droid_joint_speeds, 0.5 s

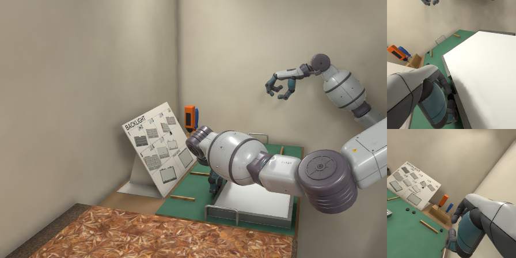R joints 15 36 27 124 48 -78 -2, 586 -482 273, 37 3 -93, 92 8 37, 6, tips 24 39 133, 26 77 136, 9 54 93. L joints 63 25 -58 71 85 -70 -59, 736 27 15, 0 0 -100, 0 100 0, 8, tips 24 -38 133, 26 -78 136, 8 -54 92. Torso joints 554. Base. Camera 444 1195 599, 30 -91 -28, -95 -31 -1

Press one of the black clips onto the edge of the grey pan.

[0.00, 0.00, 0.00, 0.00, 0.00, 0.00, 0.00, 0.95, 0.000, 0.000, 0.000, 0.000, 0.000, 0.000, 0.000, 0.000, 0.000, 0.02, 0.02, 0.01, 0.05, 0.00, -0.04, 0.05, 0.97, 0.002, -0.010, -0.003, 0.001, 0.008, -0.003, 0.000, 0.000, -0.013, 0.000, 0.000, 0.000, 0.000]
